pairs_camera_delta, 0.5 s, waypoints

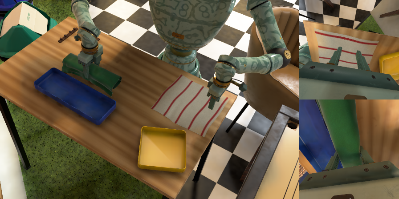R -252 -125 1480, -7 66 75, 53 -61 59, 58. L 267 12 1398, -8 65 76, -58 59 -57, 45. Base. Camera 1127, 7 -65 -75

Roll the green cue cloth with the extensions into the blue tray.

R: position x=-52 y=-47 z=+36 rotation rx=+0.1 ry=+3.5 rz=+4.1 grip=-6 | L: position x=-71 y=-12 z=+2 rotation rx=-0.3 ry=+3.9 rz=+4.3 | base forward=+5 left=+25 turn_left=+5.4
